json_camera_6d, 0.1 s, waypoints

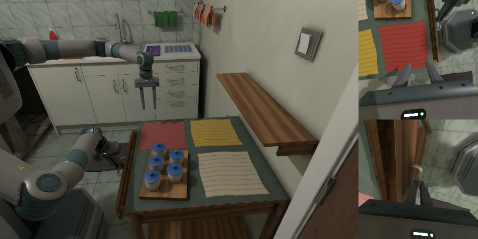R -306 243 1013, 26 68 68, -96 27 10, 12. L -169 -70 1105, 3 93 36, -100 6 -6, 50. Base. Camera 1437, -2 -84 -54
{"right": {"position": [-0.306, 0.243, 1.013], "rotation": [0.118, 0.677, -0.727, -0.957, 0.271, 0.098], "gripper": 0.012}, "left": {"position": [-0.169, -0.070, 1.105], "rotation": [0.079, 0.353, -0.932, -0.996, 0.056, -0.063], "gripper": 0.050}, "base": [0.000, 0.000, 0.000]}

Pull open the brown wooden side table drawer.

{"right": {"position": [-0.366, 0.249, 1.005], "rotation": [0.120, 0.673, -0.730, -0.960, 0.267, 0.089], "gripper": 0.008}, "left": {"position": [-0.168, -0.069, 1.105], "rotation": [0.088, 0.351, -0.932, -0.996, 0.058, -0.072], "gripper": 0.050}, "base": [0.000, 0.000, 0.000]}
